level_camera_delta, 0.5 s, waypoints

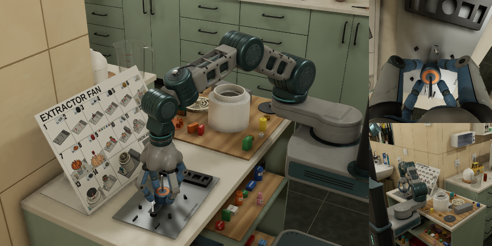R -70 751 1000, -1 100 0, 52 0 -85, 54, tips 0 -36 157, 37 0 157, 0 37 157, -36 0 157. Base. Camera 797, -1 47 88, 100 1 0

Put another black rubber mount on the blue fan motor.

R501483501500500500502i501500500m500501500r499500500
